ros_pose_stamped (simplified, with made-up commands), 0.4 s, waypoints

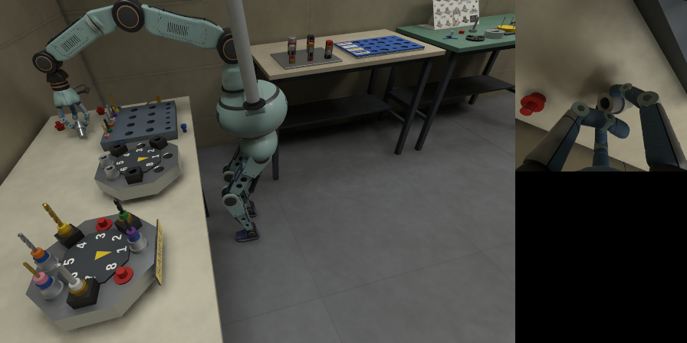R 642 123 905, -1 7 -100, -42 91 7, 32, tips 0 28 102, 21 11 147, -17 10 146. Base. Camera -53 1188 1437, -3 -77 -63, -100 8 -5
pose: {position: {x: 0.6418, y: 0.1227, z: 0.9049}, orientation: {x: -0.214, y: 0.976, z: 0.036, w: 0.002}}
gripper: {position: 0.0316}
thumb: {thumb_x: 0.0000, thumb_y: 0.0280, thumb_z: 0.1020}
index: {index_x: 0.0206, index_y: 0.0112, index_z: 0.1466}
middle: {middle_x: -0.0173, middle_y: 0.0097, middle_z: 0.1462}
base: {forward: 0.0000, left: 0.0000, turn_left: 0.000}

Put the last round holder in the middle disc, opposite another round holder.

pose: {position: {x: 0.6355, y: 0.1353, z: 0.9178}, orientation: {x: -0.214, y: 0.975, z: -0.059, w: 0.029}}
gripper: {position: 0.0162}
thumb: {thumb_x: 0.0000, thumb_y: 0.0280, thumb_z: 0.1021}
index: {index_x: 0.0089, index_y: 0.0106, index_z: 0.1426}
middle: {middle_x: -0.0063, middle_y: 0.0079, middle_z: 0.1423}
base: {forward: -0.0001, left: 0.0000, turn_left: 0.000}
